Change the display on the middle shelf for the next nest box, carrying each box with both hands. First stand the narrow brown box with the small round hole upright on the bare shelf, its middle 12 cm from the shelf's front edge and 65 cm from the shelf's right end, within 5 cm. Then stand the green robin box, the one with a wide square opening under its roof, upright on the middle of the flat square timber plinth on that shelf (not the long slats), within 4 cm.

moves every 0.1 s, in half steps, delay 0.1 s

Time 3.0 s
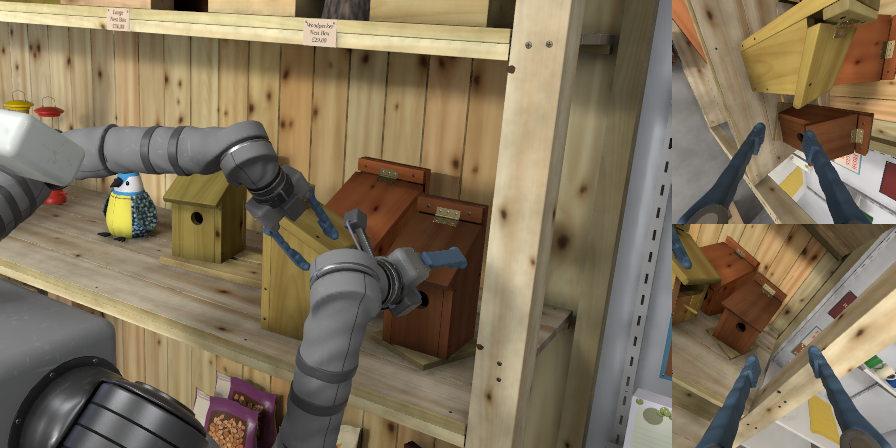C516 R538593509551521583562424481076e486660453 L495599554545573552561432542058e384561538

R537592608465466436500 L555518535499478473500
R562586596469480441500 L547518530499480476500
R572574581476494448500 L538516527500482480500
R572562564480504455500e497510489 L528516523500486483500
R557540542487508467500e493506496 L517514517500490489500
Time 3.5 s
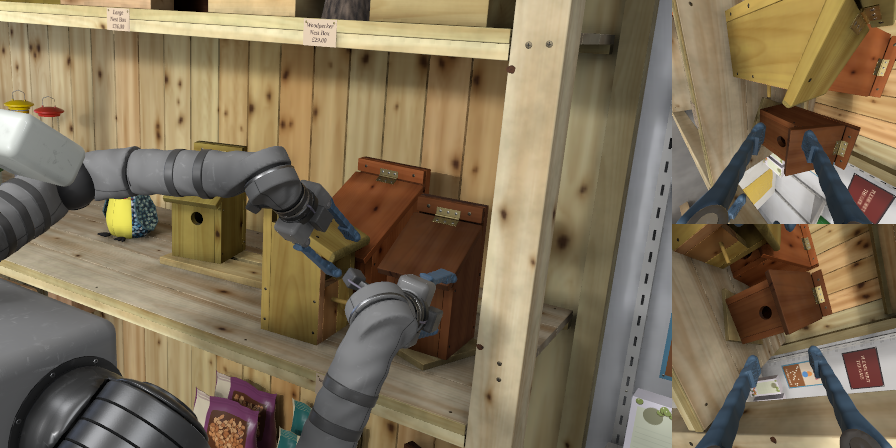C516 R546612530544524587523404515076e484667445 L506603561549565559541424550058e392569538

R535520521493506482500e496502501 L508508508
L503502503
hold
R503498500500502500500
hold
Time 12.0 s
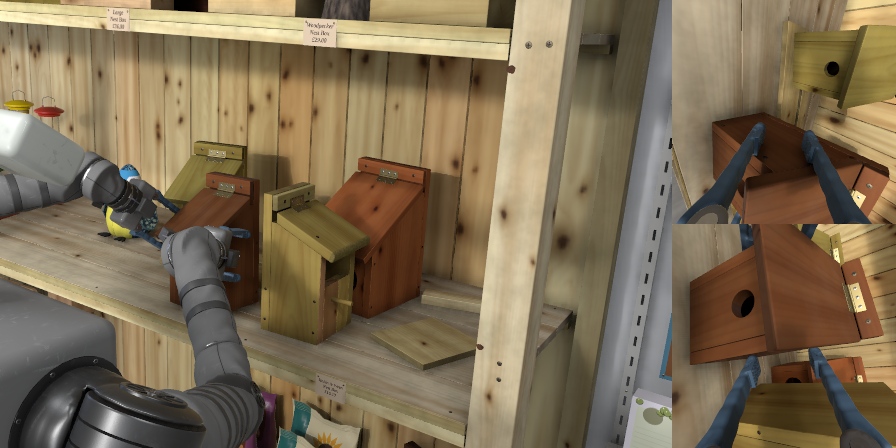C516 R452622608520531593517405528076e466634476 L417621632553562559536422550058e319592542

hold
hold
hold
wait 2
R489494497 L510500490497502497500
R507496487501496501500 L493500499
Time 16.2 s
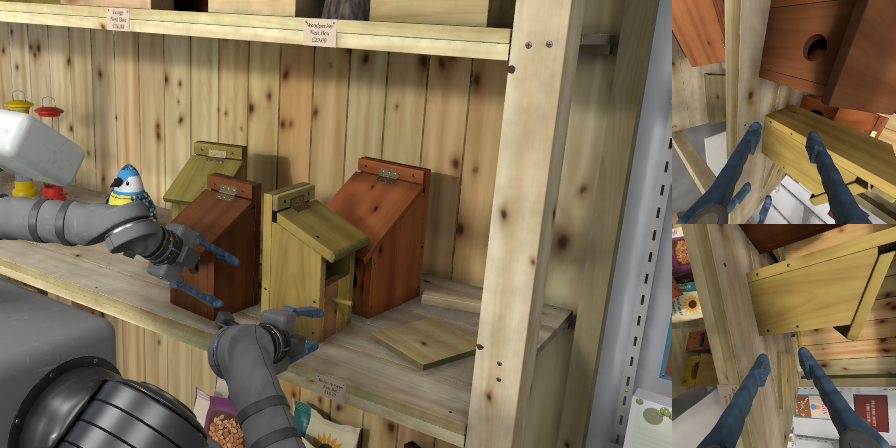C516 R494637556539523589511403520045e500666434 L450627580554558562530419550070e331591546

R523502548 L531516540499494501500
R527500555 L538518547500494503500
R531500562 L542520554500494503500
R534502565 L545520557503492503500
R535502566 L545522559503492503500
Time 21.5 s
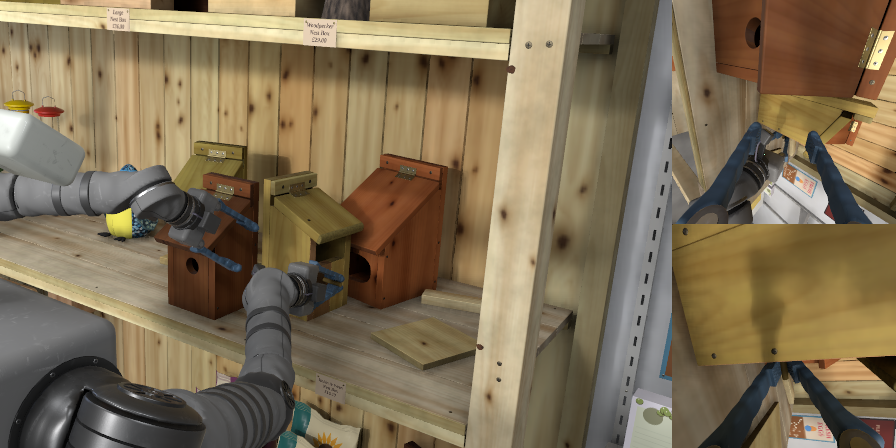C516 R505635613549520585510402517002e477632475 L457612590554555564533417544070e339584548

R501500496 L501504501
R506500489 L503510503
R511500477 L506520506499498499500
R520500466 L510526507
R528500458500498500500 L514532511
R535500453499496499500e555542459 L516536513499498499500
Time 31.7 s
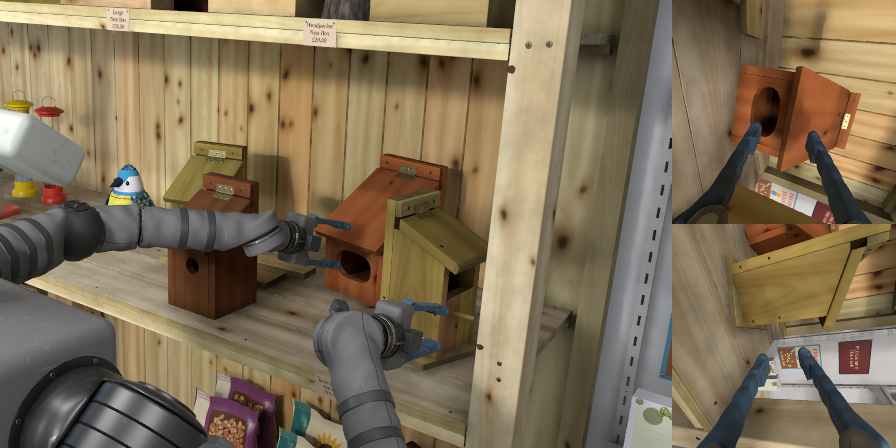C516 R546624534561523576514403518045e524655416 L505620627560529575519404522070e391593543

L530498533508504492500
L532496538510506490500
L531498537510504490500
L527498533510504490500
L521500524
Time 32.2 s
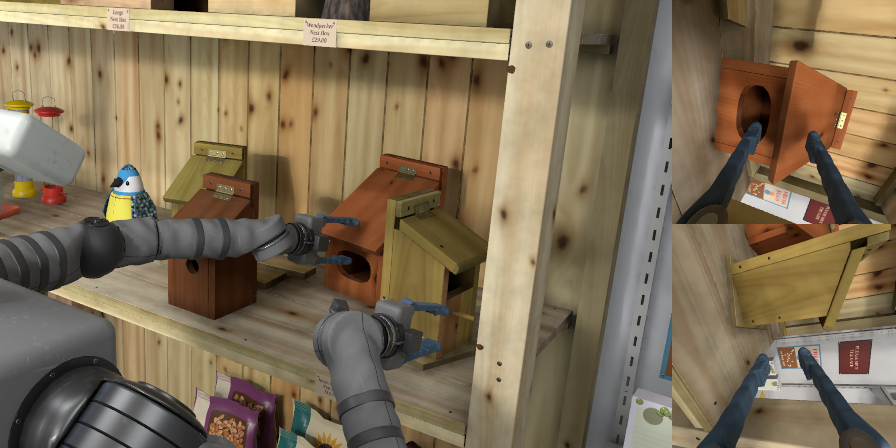C516 R546624534561523576514403518045e524655416 L511619634563521574514402516070e401598538

L516498518506502494500
L510496510
hold
hold
hold
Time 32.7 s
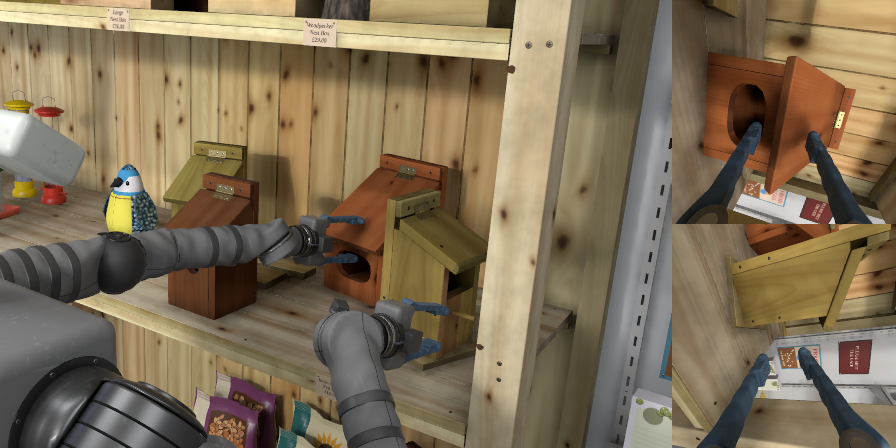C516 R546624534561523576514403518045e524655416 L513619637565517574511401513070e412602531

hold
L500500500501500499460
L500500500501500499460
L500500500500500500460
L500500500500500500460
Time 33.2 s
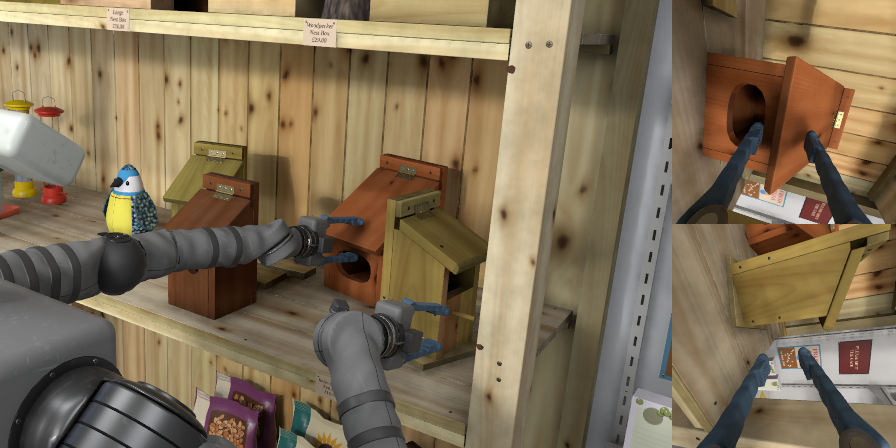C516 R546624534561523576514403518045e524655416 L513619637565516574511401512054e412602531

L500500500500500500460
hold
hold
hold
hold
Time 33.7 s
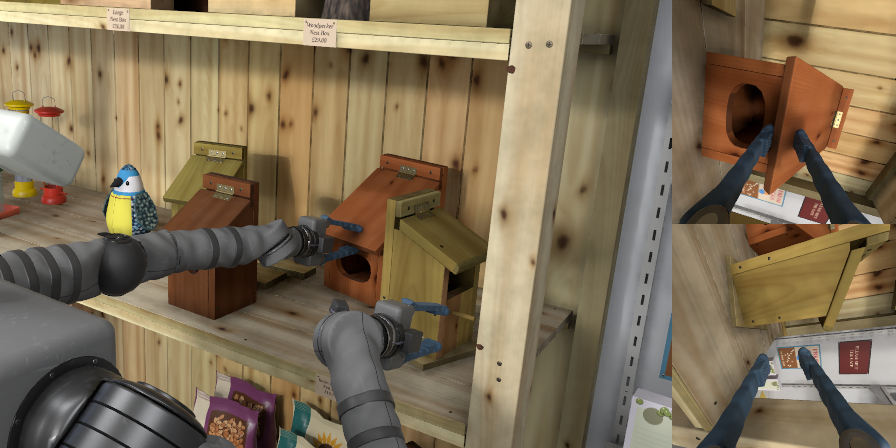C516 R546624534561523576514403518045e524655416 L514618638565515574509401511029e412602530

hold
L499504496
L496504493496498507500
L492504486494498508500e450470538
L484504479490498510500e433460547
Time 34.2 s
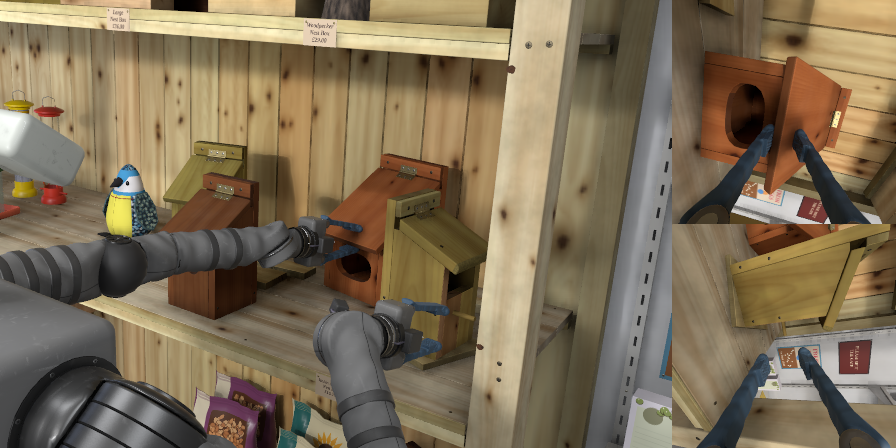C516 R546624534561523576514403518045e524655416 L513618637565514574509401511029e412603530

L480506472490498510500
L475512466489498511500
L476516462489498511500
L476514465489498511500
L479514470e463462517
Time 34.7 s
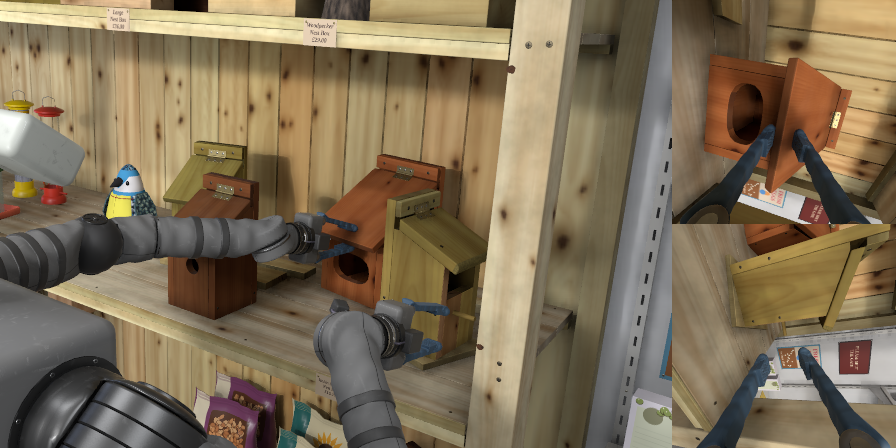C516 R546624534560523576514403518045e524655416 L510617632563519576512402515027e400597539

L483516477490500510500e473468513
L487516482492500508500e482474507
L490516487
hold
L494516492
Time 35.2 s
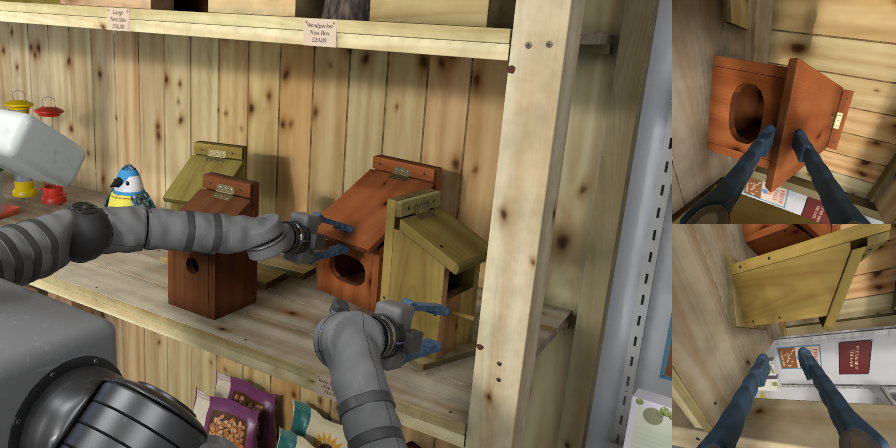C516 R546624534560523576514403518045e524655416 L508616630562521576513402517026e395593541

hold
hold
L499514496496500507529
L501514499
L501512501497502506500
L503510503
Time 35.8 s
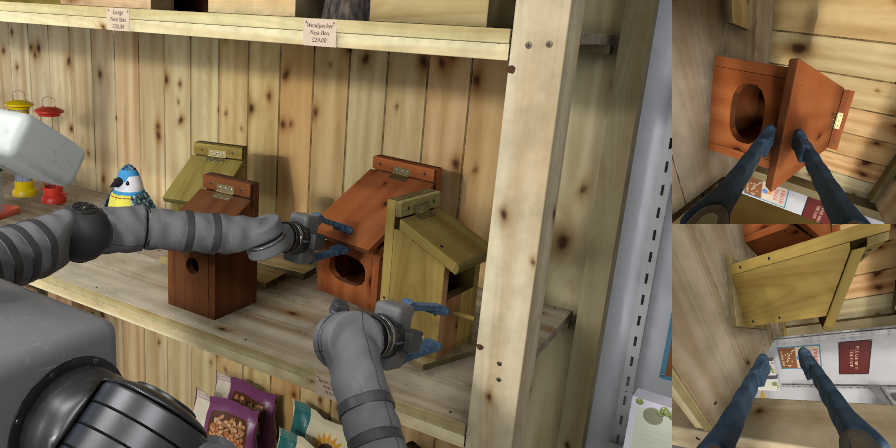C516 R546624534561523576514403518045e524655416 L508617630562521576513402517025e395593541

L506508506
R500500500 L507498507497502503500
L507500510499502501500
L507500513500502500500
L508500511
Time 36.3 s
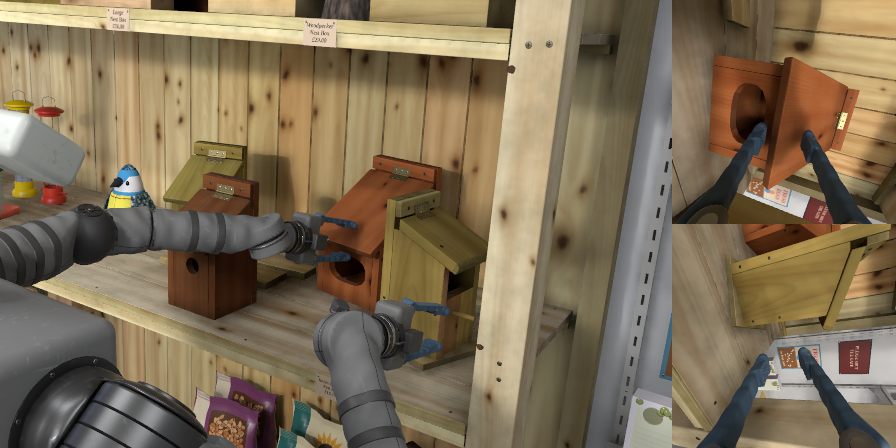C516 R546624534561523576514403518045e524655416 L509618631563523575515403518055e397593540

L507500507501502499500
L503500506
hold
hold
L500500500500500500460
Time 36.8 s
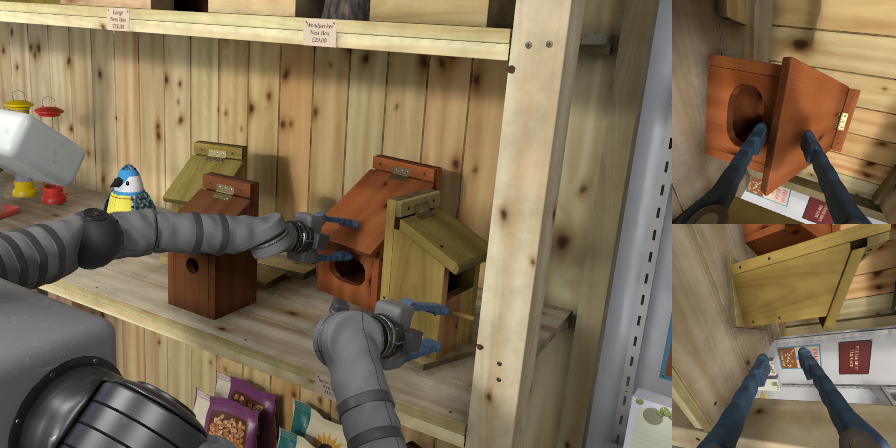C516 R546624534561523576514403518045e524655416 L510618633564522574514402517055e400594539

L500500500500500500460
L500500500500500500460
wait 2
L500500500500500500461
L500502500499500501500
L496506496
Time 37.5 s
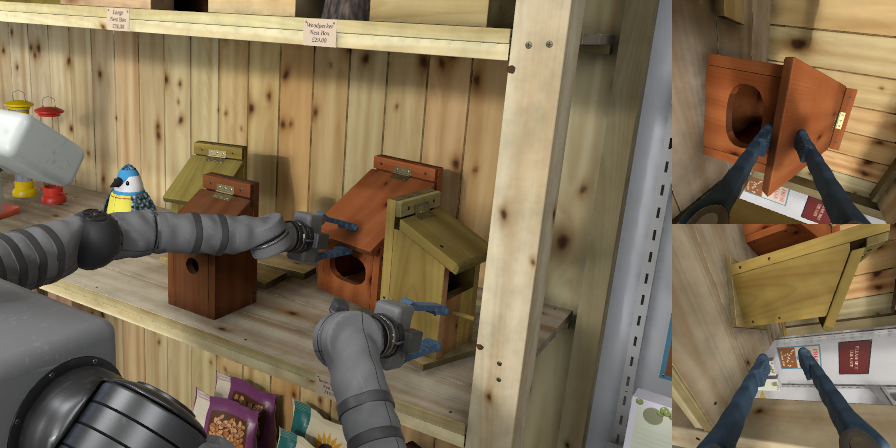C516 R546624534561523576514403518045e524655416 L510617633564521574513402516033e400595539

L492506489494500506500
L486508480493498507500
L482508473492498508500
L477510466489498511500
L476518459487498513500
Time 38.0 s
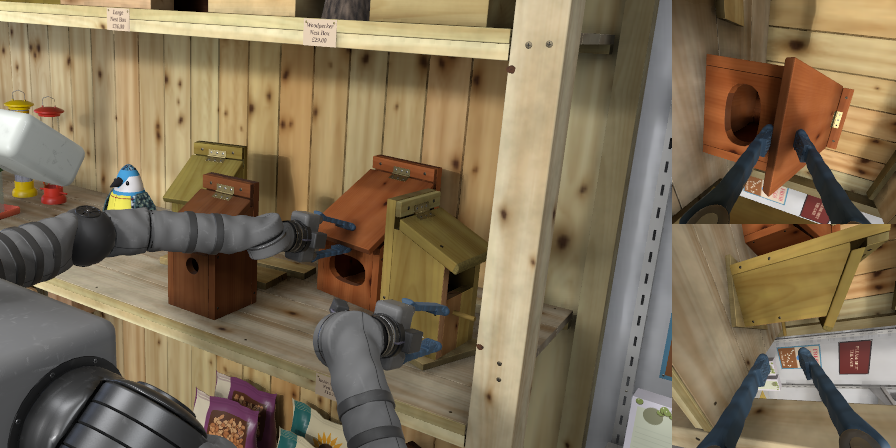C516 R546624534561523576514403518045e524655416 L509616631563520575513402515031e396593541

L476516459489498511500
L477514463489498511500
L482516470
L484516476490500510500
hold
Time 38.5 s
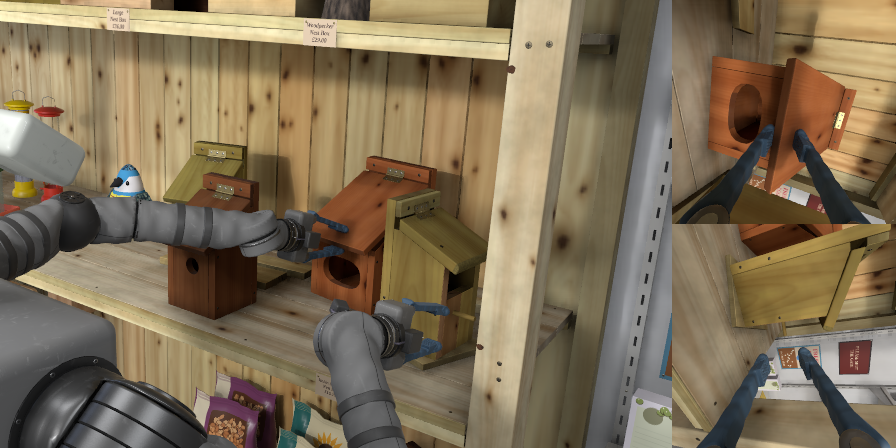C516 R546624534560523576514403518045e524655416 L505615624561524575515403519029e389588544

hold
hold
hold
L499518499
L501522504493500507540
L503522506493500507540
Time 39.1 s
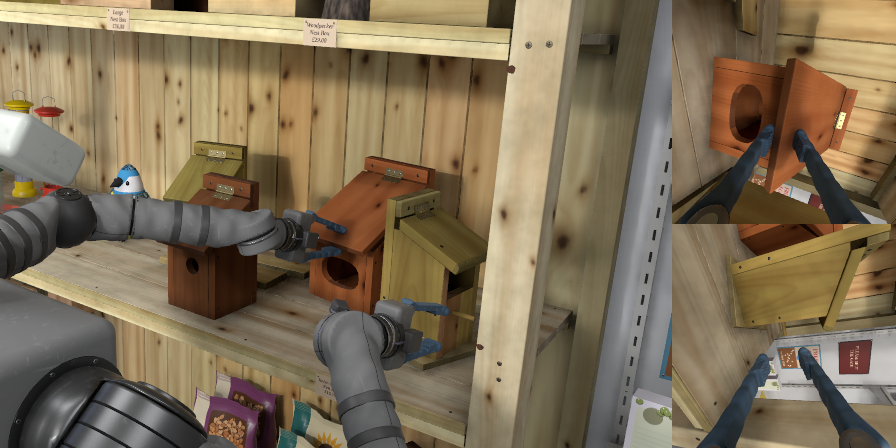C516 R546624534561523576514403518045e524655416 L504616623561526575516403520029e388588544

L503518508493500507540
L501512507493500507540
L499510504
L494500492494500506500
L487500479494500506500
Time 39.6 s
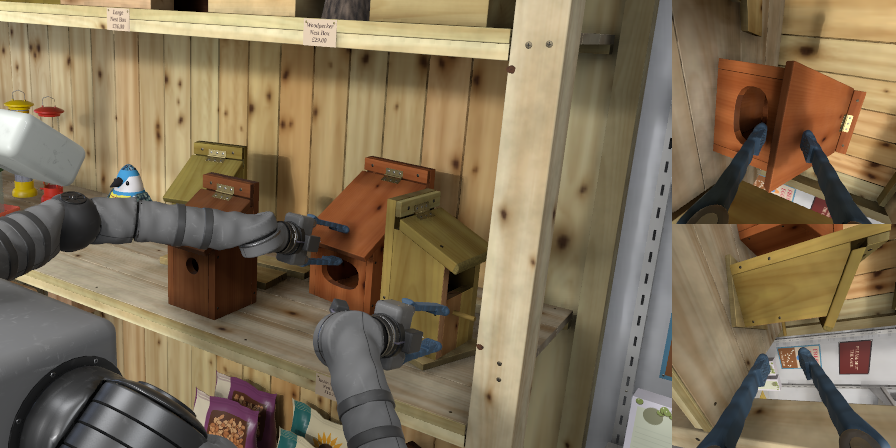C516 R546624534561523576514403518045e524655416 L505619625560528574518404522067e390589543

L476498467494502506500
L468494453492502506500
L453488436490502507500
L445486422487502510500e431438507
L439480414486502511500
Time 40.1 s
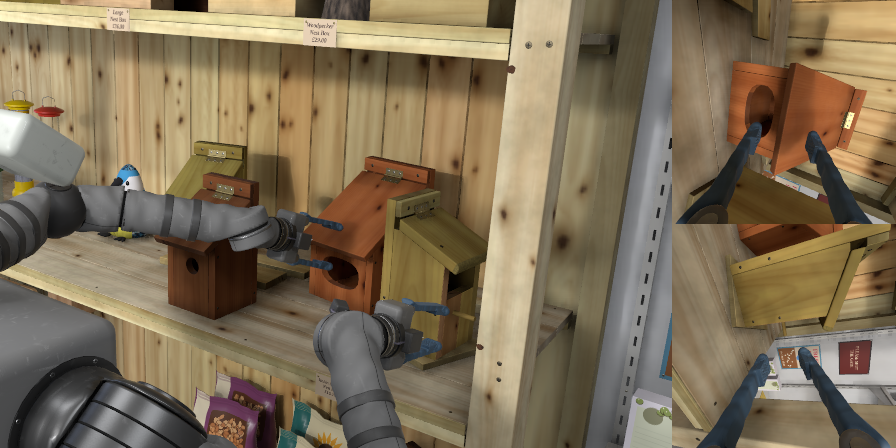C516 R546624534560523576514403518045e524655416 L499617617560534572522406526070e382583545

L438476409484502513500
L438474409484502513500
L441472415486504511500
L448474425489504511500
L458478441490502510500
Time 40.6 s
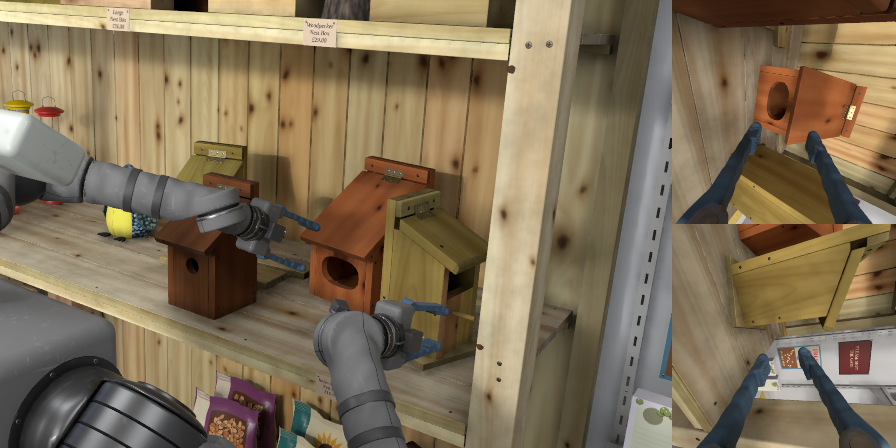C516 R546624534560523576514403518045e524655416 L486612598558545568530411534070e367569545

L475486460
L487492482
hold
hold
hold
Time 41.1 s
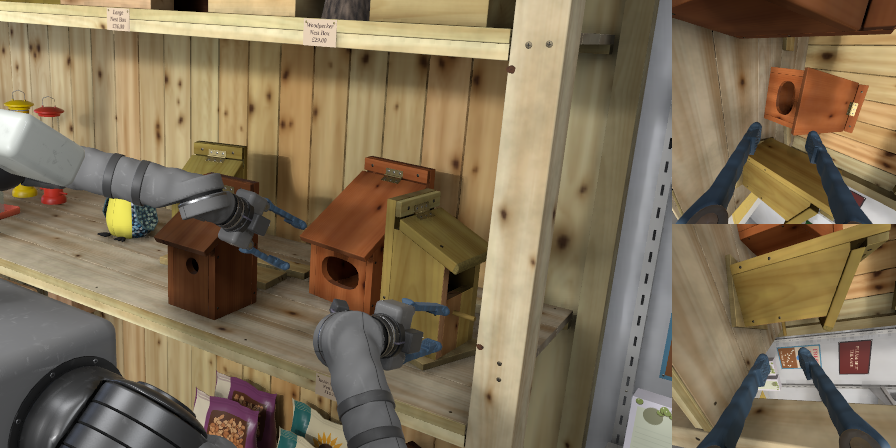C516 R546624534561523576514403518045e524655416 L480609590557551565534414538070e361564544

hold
hold
hold
hold
hold
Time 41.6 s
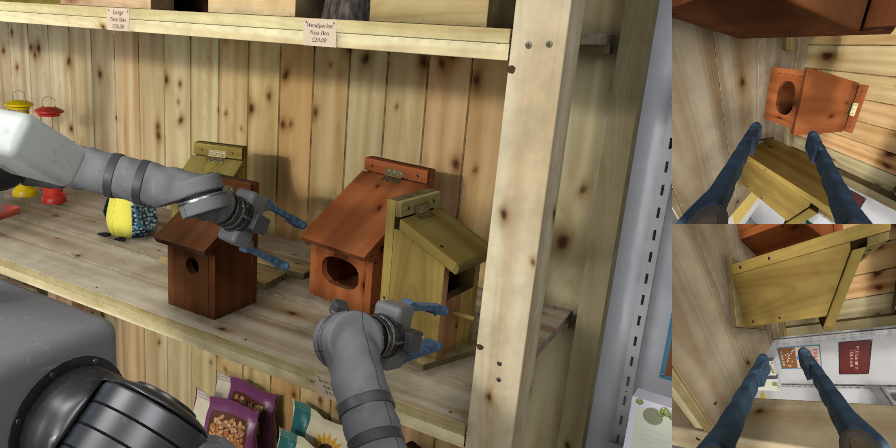C516 R546624534561523576514403518045e524655416 L480609590557551565534414538070e361564544

hold
hold
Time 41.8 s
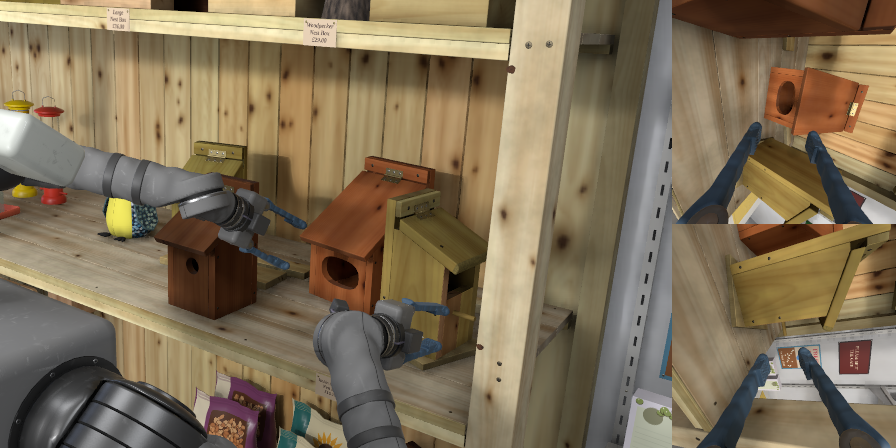C516 R546624534561523576514403518045e524655416 L480609590557551565534414538070e361564544

hold
hold
hold
hold
hold
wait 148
done
